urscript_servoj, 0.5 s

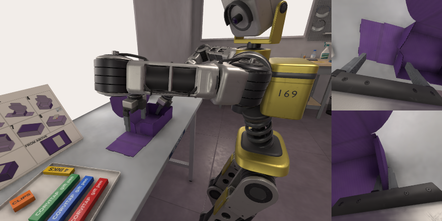R joints 97 38 -125 107 52 -53 88, 503 -170 24, 49 0 -87, 0 -100 0, 9. L joints 98 32 -106 99 91 -75 67, 461 113 101, 9 -2 -100, 1 -100 2, 110. Torso joints 442. Base. Camera 49 643 438, 41 -82 -40, -90 -43 -3
servoj([1.6876, 0.6623, -2.1768, 1.8638, 0.9061, -0.9253, 1.5277]) # right
rq_move(234) # right
servoj([1.7080, 0.5605, -1.8433, 1.7272, 1.5862, -1.3073, 1.1698]) # left
rq_move(0) # left
set_torso([0.442])
set_base([0.000, 0.000, 0.0000])

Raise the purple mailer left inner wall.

servoj([1.6441, 0.6560, -2.1862, 1.8497, 0.8285, -0.9076, 1.5775]) # right
rq_move(252) # right
servoj([1.5820, 0.6523, -1.8727, 1.5467, 1.6230, -1.2395, 0.8872]) # left
set_base([0.000, 0.000, 0.0001])
